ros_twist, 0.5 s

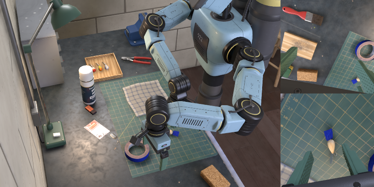R 283 197 93, 0 0 -100, 63 77 0, 55. L 487 462 269, 0 1 -100, 14 -99 -1, 110. Camera 769 1125 1223, -24 -69 -69, -95 31 1

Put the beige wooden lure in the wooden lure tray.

right_twist: {linear: {x: -0.004, y: 0.011, z: -0.006}, angular: {x: 0.00, y: 0.00, z: 0.00}}
right_gripper: {position: 0.055}
left_twist: {linear: {x: 0.000, y: 0.000, z: 0.000}, angular: {x: 0.00, y: 0.00, z: 0.00}}
left_gripper: {position: 0.110}
